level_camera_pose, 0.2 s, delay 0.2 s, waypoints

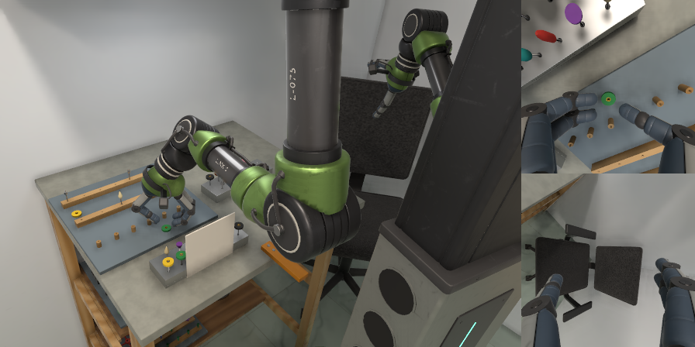R 360 368 1025, -16 65 74, -7 -76 65, 126, tips 0 -75 146, 12 74 147, -12 74 147. L -168 599 666, 0 100 0, -99 0 -12, 26, tips 0 22 129, 12 -21 130, -12 -21 130. Base. Camera 629, 5 55 83, 100 -9 0
R590592506484565574493424565126t500500500i500500500m500500500 L458650416500600500401500488026t500500500i500500500m500500500 B500500500

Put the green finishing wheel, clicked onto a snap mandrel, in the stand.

R590592506484565575493424565126 L458655416500600500401500488026t500499500
